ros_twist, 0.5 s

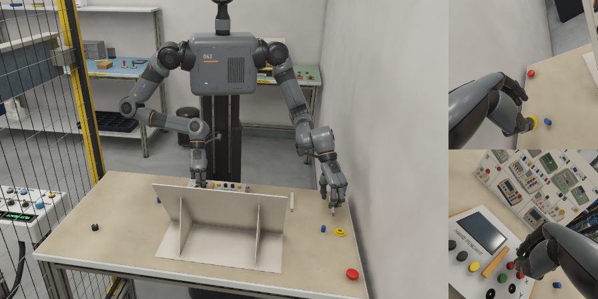R 348 -111 87, -9 2 -100, 99 -10 -10, 6, tips 16 34 123, 24 57 125, 6 56 124, -14 42 56. L 595 326 140, 0 0 -100, -97 -26 0, 35, tips 17 -21 123, 26 -72 125, 6 -72 125, -13 -40 66. Camera 1590 -121 863, -89 7 -45, 8 100 0

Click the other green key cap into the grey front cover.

right_twist: {linear: {x: -0.077, y: -0.038, z: -0.011}, angular: {x: -0.02, y: 0.08, z: -0.43}}
right_gripper: {position: 0.000}
right_thumb: {thumb_x: 0.000, thumb_y: 0.000, thumb_z: 0.000}
right_index: {index_x: 0.000, index_y: 0.000, index_z: 0.000}
right_middle: {middle_x: 0.000, middle_y: 0.000, middle_z: 0.000}
right_ring: {ring_x: 0.000, ring_y: 0.000, ring_z: 0.000}
left_twist: {linear: {x: 0.000, y: 0.000, z: 0.000}, angular: {x: 0.00, y: 0.00, z: 0.00}}
left_gripper: {position: 0.035}
left_thumb: {thumb_x: 0.000, thumb_y: 0.000, thumb_z: 0.000}
left_index: {index_x: 0.000, index_y: 0.000, index_z: 0.000}
left_middle: {middle_x: 0.000, middle_y: 0.000, middle_z: 0.000}
left_ring: {ring_x: 0.000, ring_y: 0.000, ring_z: 0.000}
